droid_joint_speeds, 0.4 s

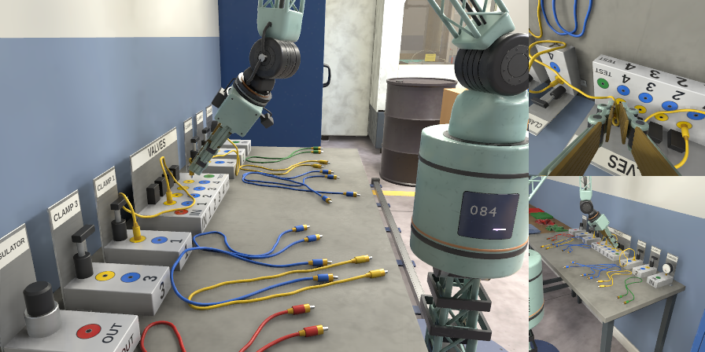R joints 70 38 135 -136 34 147, 155 -711 942, -19 -61 -77, 96 5 -27, 12. Torso joints 155. Camera 1160 -372 1249, -94 -16 -31, -17 99 -1

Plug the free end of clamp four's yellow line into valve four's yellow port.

[0.02, 0.01, -0.03, -0.02, -0.02, 0.00, 1.00, 0.000]
